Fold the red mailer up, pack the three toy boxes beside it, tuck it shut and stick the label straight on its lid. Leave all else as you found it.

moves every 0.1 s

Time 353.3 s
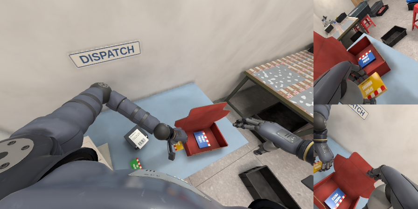C555 R589602284493598520459479589096t515488623i521606624m504607625r488607622l472604602e626529184 L532657294499600500403499478044t515487624i521427625m504428625r488429622l473431609e439584325

L516500496
L508500498
L502500499
hold
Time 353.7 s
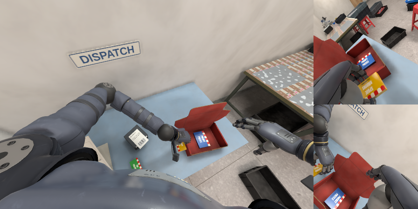C555 R589602284493598520459479589096t515488623i521606624m504607625r488607622l472604602e626529184 L535657293499600500402499478044t515487624i520427625m504428625r488429622l473431609e444584325

hold
L508500502
L517500505
L526500508
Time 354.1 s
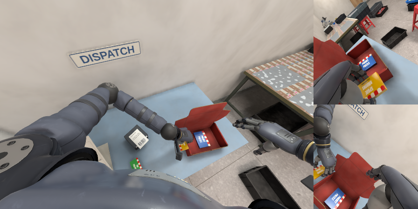C555 R589602284493598520459479589096t515488623i521606624m504607625r488607622l472604602e626529184 L540657294499600500402499478044t515487624i520427625m504428625r488429622l473431609e447584325

L532500510e529496501
L536500511
L537501511
L537502512
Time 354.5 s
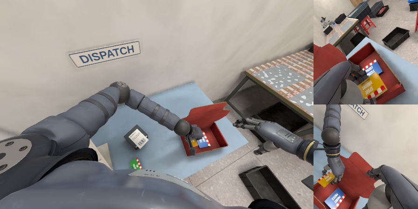C555 R589602284493598520459479589096t515488623i521606624m504607625r488607622l472604602e626529184 L555657299499600499402499478044t515487624i520427625m504428625r488429622l473431609e460582325

L535503512e531496494
L534504512
L533505511501500499500e523510487
L532507510e519521482
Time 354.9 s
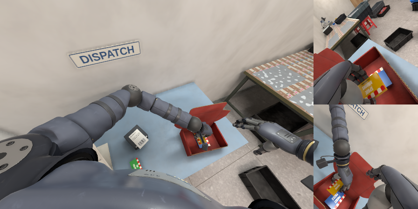C555 R589603284493598520459479589096t515488623i521606624m504607625r488607622l472604602e626529184 L570660304499600500402499479044t515487624i520427625m504428625r488429622l473431609e472583321

L530510509e518525479
L526519509e518527475
L521528508t498481497e516529472
L512532505e510530471
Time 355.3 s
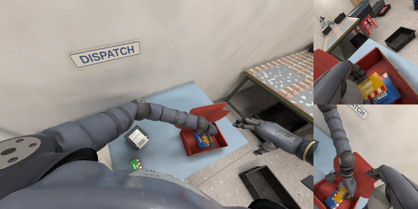C555 R589602284493598520459479589096t515488623i521606624m504607625r488607622l472604602e626529184 L581669308499600500402499479044t515487624i520427625m504428625r488429622l473431609e480594311

L504532501e504528473
L499527500e501522478
L498520499
L499511500
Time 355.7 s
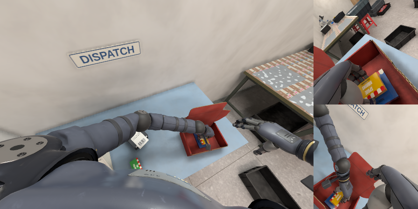C555 R589602284493598520459479589096t515488623i521606624m504607625r488607622l472604602e626529184 L581679308500600500402500478044t514487624i520428625m504428625r488428622l473431609e482603302

L500504500
hold
hold
hold
L499501500
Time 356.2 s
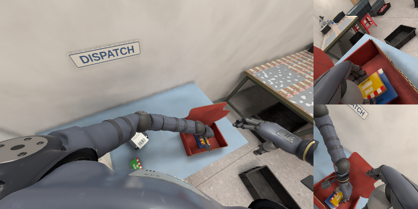C555 R589602284493598520459479589096t515488623i521606624m504607625r488607622l472604602e626529184 L581679308500600500402500478044t514487624i520428625m504428625r488428622l473431609e482603301

L500503500
L500504500
L500504500
L499504501t500481497m501506498r500504499
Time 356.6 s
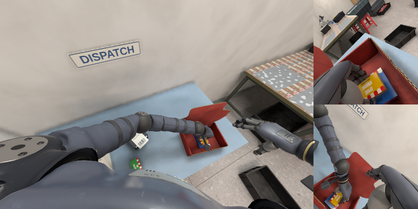C555 R589603284493598520459479589096t515488623i521606624m504607625r488607622l472604602e626529184 L581681308500600500402500478044t514487624i520428625m504428625r488428622l473431609e482604301

L499504500
L499500500
hold
hold
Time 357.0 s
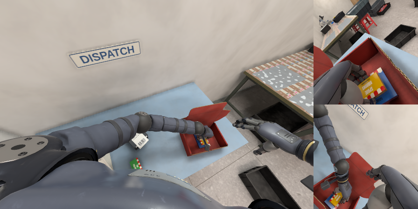C555 R589603284493598520459479589096t515488623i521606624m504607625r488607622l472604602e626529184 L581681308500600500402500478044t514487624i520428625m504428625r488429622l473431609e483604301

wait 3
Lt500487499i500506499m500503499r500502499
Lt500497500i500501500m500501500r500501500
Lt500501500i500499500m500499500r500499500l500499500
Lt500502500i500498500m500498500r500497500l500497500
Lt500503500i500496500m500496500r500496500l500496500
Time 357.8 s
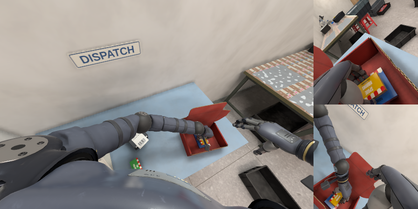C555 R589602284493598520459479589096t515488623i521606624m504607625r488607622l472604602e626529184 L581681308500600500402500478049t514489624i521426625m504426625r488426622l473430609e483604301

Lt500505500i500493500m500493500r500493500l500492500
Lt500511500i500485500m500485500r500485500l500479499
Lt500512500i500483500m500482500r500481500l500478497
Lt500507500l500484497
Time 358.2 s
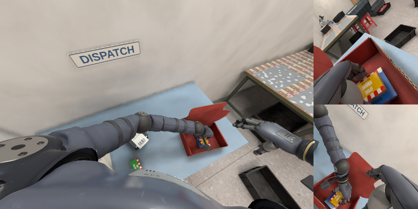C555 R589602284493598520459479589096t515488623i521606624m504607625r488607622l472604602e626529184 L581681308500600500402500478076t514501625i521409626m504409626r488409622l473408608e482604301

hold
L500499500
L500498500t501499500
L500494500e497503499
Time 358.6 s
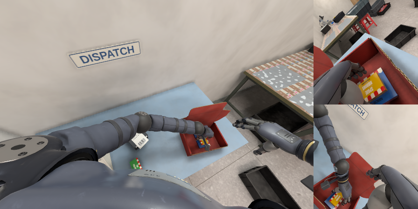C555 R589602284493598520459479589096t515488623i521606624m504607625r488607622l472604602e626529184 L581681308500600500402500478080t515501625i521406626m504406625r488405622l473405607e482604301

L499487501
L499478501e492500506
L499469501
L500465500
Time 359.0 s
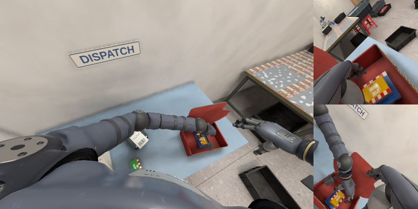C555 R589602284493598520459479589096t515488623i521606624m504607625r488607622l472604602e626529184 L581670308500600500402500478080t515500625i521406626m504405625r488405622l473405607e479604303

L500465500
L499469499
L496475497
L490480494
